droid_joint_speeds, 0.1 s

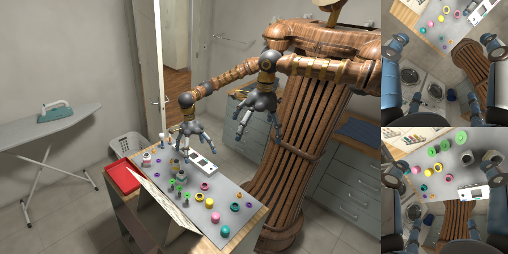R joints 54 56 -75 101 -109 98 12, 684 -228 286, 1 30 -95, -89 -44 -14, 195, tips 0 -110 179, 110 0 179, 0 109 179, -110 0 179. L joints 33 110 -87 111 -71 86 -12, 587 38 539, 0 0 -100, 0 -100 0, 195, tips 0 110 179, 110 0 179, 0 -110 179, -110 0 179. Torso joints 561. Base. Camera 1286 428 1058, -54 -62 -57, -77 64 2

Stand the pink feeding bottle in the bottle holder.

[0.01, 0.16, -0.16, 0.02, -0.12, 0.12, -0.13, 0.00, 0.000, 0.000, 0.000, 0.000, 0.000, 0.000, 0.000, 0.000, 0.000, 0.000, 0.000, 0.000, 0.00, 0.00, 0.00, 0.00, 0.00, 0.00, 0.00, 0.00, 0.000, 0.000, 0.000, 0.000, 0.000, 0.000, 0.000, 0.000, 0.000, 0.000, 0.000, 0.000, 0.000, 0.000, 0.000, 0.00]
